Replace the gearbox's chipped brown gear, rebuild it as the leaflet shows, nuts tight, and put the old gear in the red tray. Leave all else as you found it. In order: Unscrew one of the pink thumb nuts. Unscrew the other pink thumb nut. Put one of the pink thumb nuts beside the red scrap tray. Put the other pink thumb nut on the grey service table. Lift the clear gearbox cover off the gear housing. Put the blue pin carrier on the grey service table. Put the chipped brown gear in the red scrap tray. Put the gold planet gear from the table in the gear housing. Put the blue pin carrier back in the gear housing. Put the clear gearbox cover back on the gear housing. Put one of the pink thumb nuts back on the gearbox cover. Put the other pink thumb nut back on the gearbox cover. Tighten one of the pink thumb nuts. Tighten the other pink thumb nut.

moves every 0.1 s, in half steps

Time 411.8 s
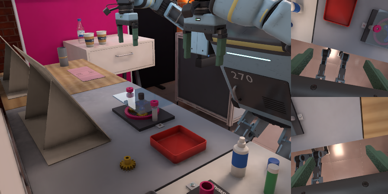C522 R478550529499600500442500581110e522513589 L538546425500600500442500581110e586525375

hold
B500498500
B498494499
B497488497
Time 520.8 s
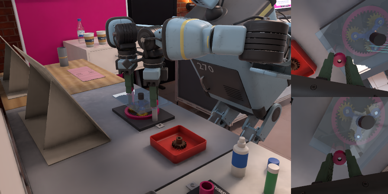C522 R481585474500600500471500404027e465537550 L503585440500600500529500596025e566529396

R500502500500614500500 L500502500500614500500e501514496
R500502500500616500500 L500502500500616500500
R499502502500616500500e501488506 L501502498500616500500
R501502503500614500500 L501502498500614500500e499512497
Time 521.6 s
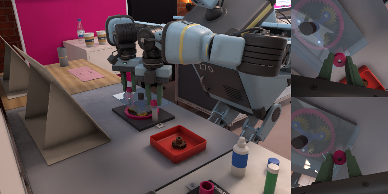C522 R480585474499600499411500545027e466532550 L503585440500600500590500456025e565535395

R503502502501616498500 L500502500500616500500
R503504502501612498500e502488504 L500502500500614500500e497510498
R503502502498612499500 L500504500500612500500
R503502502498612499500 L500504500500610500500e498508499
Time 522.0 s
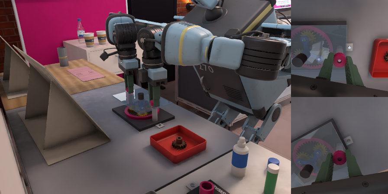C522 R480585475499600500477500597027e466530551 L503585440500600500524500403025e565537395

R503502502501604498500 L500504500500604500500
R504502501501590498500e504486498 L500504500500592500500
R504502501499558497500 L500504500500560500500
R504502501499522497500
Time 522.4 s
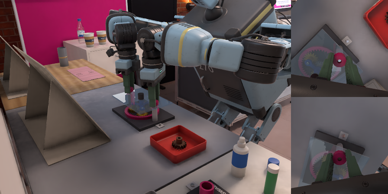C522 R480585475499600500540500592027e467527551 L503585441500600500460500408025e565539395

hold
L500504500500500500500
hold
R500500500500500500500 L500500500
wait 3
R500500500500498500514 L500500500500500500515
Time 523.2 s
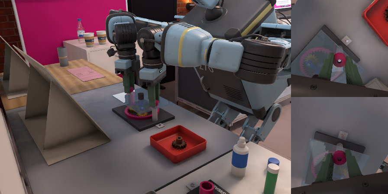C522 R480585475500600500542500591027e467527551 L503585441500600500459500409025e565539395

R500502500500496500508 L500502500500496500509
R503502499500488500500 L500502500500488500500
R503500499500456500500 L500502500500456500500
R500500500500420500500 L500500500500420500500
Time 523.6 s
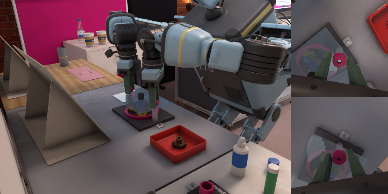C522 R481586475500600500519500598035e466528551 L503585441500600500482500402034e565539394

R500502500500400500500e497512501 L500500500500400500500e502488501
R500502500500392500500 L499500502500392500500
R500500500500388500500 L500500500500390500500
R498498499500388500500e497510501 L500498500500388500500e502488501
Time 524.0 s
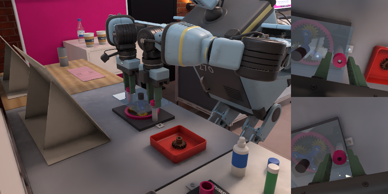C522 R481586475500600500441500580035e466532550 L503585440500600500559500419034e565537395

R498500499500386500500 L500500500500386500500
R500500500500384500500 L500500500500384500500e501486503
R500502500500386500500e498510499 L500502500500384500500
R500500500500386500500 L500498500500386500500
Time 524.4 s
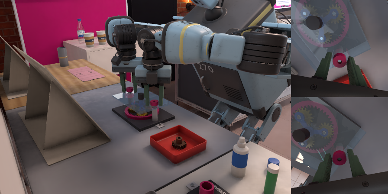C522 R480586474500600499400500506035e465534550 L503585440499600500600501494034e565534395

R500498500499388502500 L500498500500388500500
R500502500499388502500e499510497 L500502500501388498500
R500500500500388500500 L500500500500388500500
R500500500500388500500 L500500500500388500500e503484502
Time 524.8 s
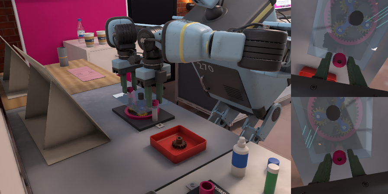C522 R481586474501600499430500429035e465537550 L503585440500600499570500572034e566532395

R499500502500388500500e499506502 L500500500500388500500
R501500503500388500500 L500498500500388500500
R500500500499388502500 L500498500500388500500
R500504500500388500500e498508499 L500502500501388498500e503488502
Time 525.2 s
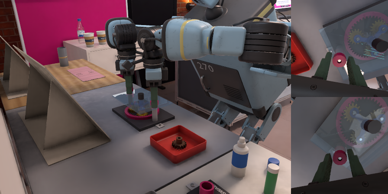C522 R481586475501600500508500400035e465539550 L503585440500600500492500600034e566529396

R500500500500388500500 L500500500500388500500
R501498498500388500500 L502500501500388500500
R501498498499394502500e500504500 L500500500500394500500e502482504
R500500500500412500500 L499500497500412500500
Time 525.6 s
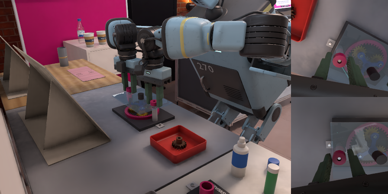C522 R481585475500600500578500437035e464540549 L503585440501600500422500562034e566525397

R499500502500434500479 L500500500500434500480
R500502500500462500500 L500502500500462500500
R500500500500496500500 L500498500500496500500
R498500499500540500500 L500498500500540500500
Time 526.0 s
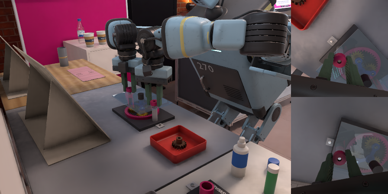C522 R481586475501600500587500451026e464541549 L503585441501600500412501548025e566524397

R498500499500578500500e501490503 L500498500502578501500e502508497
R500500500500600500500 L500500500502600501500
R500500500500610500500 L500500500500608500500
R499500502500612500500e501490503 L500500500500610500500e497512498
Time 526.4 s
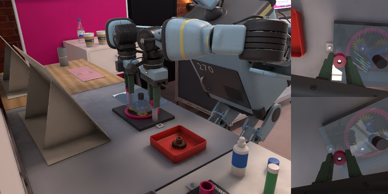C522 R481586475501600500530500405026e464540550 L503585440501600500470500595025e566528396

R499500502500612500500 L500500500500612500500
R499500502500612500500 L500500500500612500500
R500500500500612500500e502488501 L500500500500612500500e499512497
R499502502500612500500 L500500500500612500500
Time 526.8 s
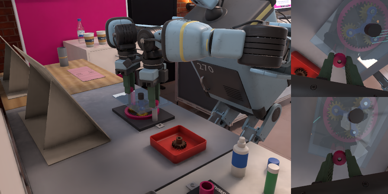C522 R481586474500600499448500415026e465538550 L503586440500600499552500585025e566530396

R499502502500612500500 L500500500500612500500
R499502502500612500500e502488504 L500500500500612500500e499510497
R499500502500612500500 L500500500500612500500
R501500503500612500500 L500500500500612500500
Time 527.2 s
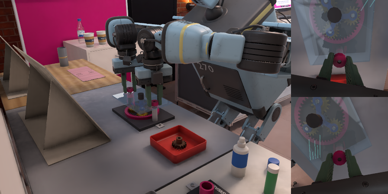C522 R480586474500600499401500483026e465535550 L503586440500600499599500517025e565533395

R502500501500612500500e502486501 L501500498500612500500e501510498
R502500501501612498500 L501500498500612500500
R501500503501612498500 L498500499500612500500e498510499
R501500503501614498500 L498500499500614500500
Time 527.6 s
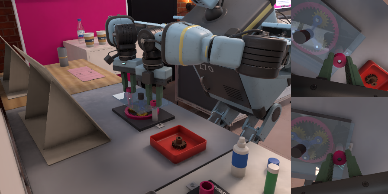C522 R480586474499600499416500555026e465533550 L503586440499600500584500445025e565536395

R501500503501616498500e502486504 L500500500500616500500e498508499
R502500501500616500500 L500500500500616500500
R502500501500614500500 L500500500500614500500
R502500501500608500500e503484502 L500500500500608500500e497506501
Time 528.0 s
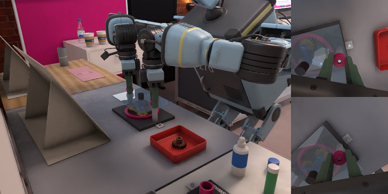C522 R480586475499600500499500600026e466531550 L503586441499600500501500400025e565539394

R502500501500598500500 L500498500500598500500
R502500501500574500500 L500498500500574500500
R502500501498536499500 L500498500500536500500
hold
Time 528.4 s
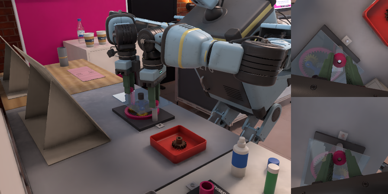C522 R480586475500600500542500591026e466528551 L503586441500600501459500409025e565540394

hold
R502500501500496500515 L500498500500498500514
R502500501500488500508 L500498500500490500509
R501500498500460500500e500500500 L500498500500460500500e499490502
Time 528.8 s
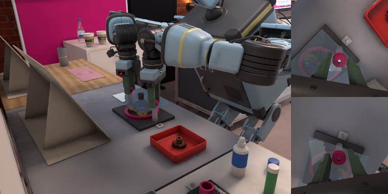C522 R481586475500600500535500594034e466529551 L503585441499600500466500406034e565540394

R498500499500428500500 L500500500500426500500
R500500500500404500500 L500502500500404500500
R500500500500392500500e496514502 L500502500500394500500e500490500
R500500500500390500500 L500500500500390500500
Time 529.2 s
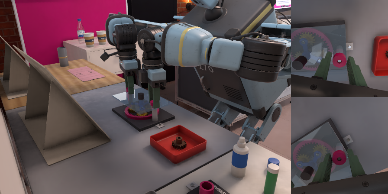C522 R480586475500600500472500596034e466531551 L503586440499600500528500404034e565538394

R500498500500388500500e497510501 L500500500500388500500e503488502
R498500499500388500500 L500500500501388498500
R497500501500388500500 L500500500500388500500
R500502500500388500500e497512501 L500502500500388500500e501488503
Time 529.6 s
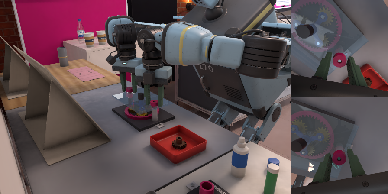C522 R480586475500600500405500532034e465534550 L503586440499600500595500468034e565536395

R500500500500388500500 L500500500500388500500
R500498500500406500500 L500498500500404500500
R500500500500432500479e500502500 L500500500500432500480e502490501
R500502500500460500500 L500502500500460500500
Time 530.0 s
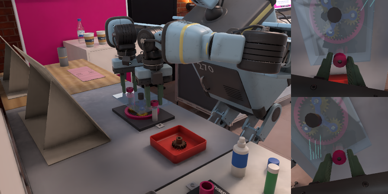C522 R480586475500600499403500474033e465536550 L503586440500600499596500527030e566533395

R500500500500480500500 L502500501500482500500
R500500500500522500500 L500500500500522500500
R500500500500572500500 L500500500500572500500
R500500500500602500500e502488501 L500500500500602500500e498510499
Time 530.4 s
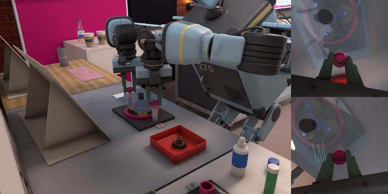C522 R480586475500600499400500501025e465536550 L503586440500600499600500499025e565534395

R500500500500612500500 L500500500500610500500
R500500500500612500500 L500500500500612500500
R500500500500610500500e503486502 L500500500500612500500e497508498
R500500500500598500500 L500498500500598500500
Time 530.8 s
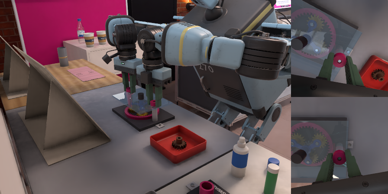C522 R480586475500600499434500575025e465533551 L503586440499600500567500425025e565536394

R500500500500578500500 L499498502500576500500
R500500500500562500500 L499498502500564500500
R499500502500558500500e502490501 L500498500500560500500e499498502
R499500502500558500500 L500498500500558500500
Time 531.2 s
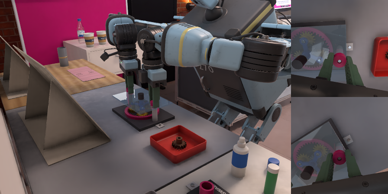C522 R481586475499600500477500597025e466531551 L503586440499600500525500403025e565538394

R499500502501558498500 L500498500500560500500
R499500502501544498500 L500498500500548500500
R499500502500522500500 L500498500500526500500
hold
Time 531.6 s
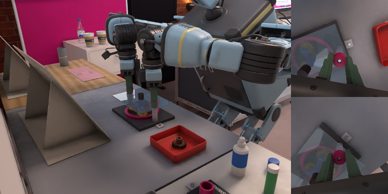C522 R481586475500600500502500600025e466530551 L503586441499600500500500400026e565539394

hold
L500498500500504500517
hold
hold
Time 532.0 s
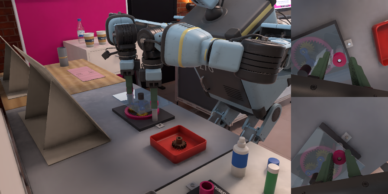C522 R481586475500600500502500600025e466530551 L503585440499600500499500400043e565539394

hold
L500498500
L500484500
R499500502500502500500 L503468495
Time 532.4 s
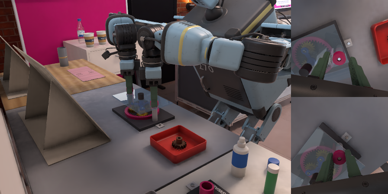C522 R481586475500600500503500600025e466530551 L503583440499600500498500400043e565538395

R499500502500520500500 L528468473500500500504
R500500500500538500500e503488499 L555474450500500500511e562486465
R500500500500546500500 L573472445
R500500500500546500500 L580464450500500500518
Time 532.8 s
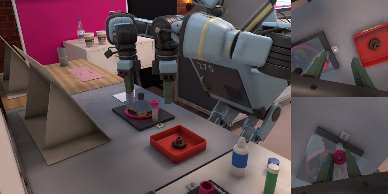C522 R481586475500600500528500596025e466529551 L515576430499600500498500400061e576535388

R499500502500530500500 L586458459
L586454466498500499512
L570462475e565484486
L547472484
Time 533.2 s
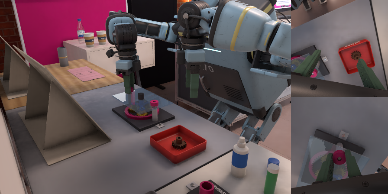C522 R481586475500600500535500594025e466529551 L532568423499600500498500400080e593533382

L524486492501500498500
hold
hold
L499500502
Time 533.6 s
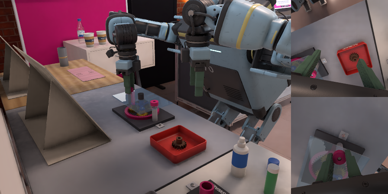C522 R481586475500600500535500594025e466529551 L534566422499600500498500400080e596532382

hold
hold
R499500502500504500517
hold
hold
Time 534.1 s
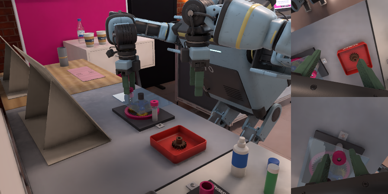C522 R480586475500600500537500593042e466529551 L533566422499600500498500400080e596532382

hold
R501490498
R499474497
R493466517
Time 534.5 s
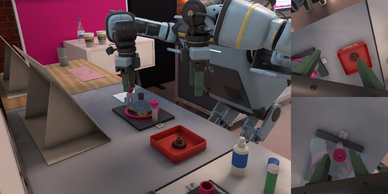C522 R480582475500600500537500593042e467528551 L533566422499600500498500400080e596532382

R480470554500500500505e495482554
R471474582500500500512
R476470593 L499498502
R484462595500500500517
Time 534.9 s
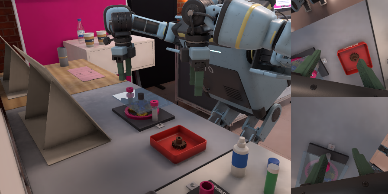C522 R476576493500600499537501593061e465525567 L533566423499600500498500400080e596532382

R490454594
R496456582503498499512e511486577
R499466562
R502480537
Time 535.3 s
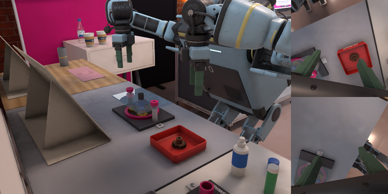C522 R475567509500600500536500593081e467523584 L533566423499600500498500400080e596532382

R502492516
hold
hold
hold
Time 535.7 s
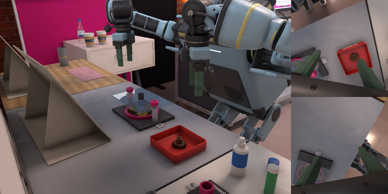C522 R475567510500600500536500593081e468523586 L533566422499600500498500400080e596532382

hold
hold
hold
hold
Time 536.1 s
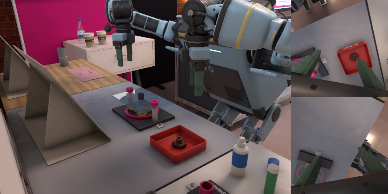C522 R475567510500600500536500593081e468523586 L533566422499600500498500400080e596532382

done
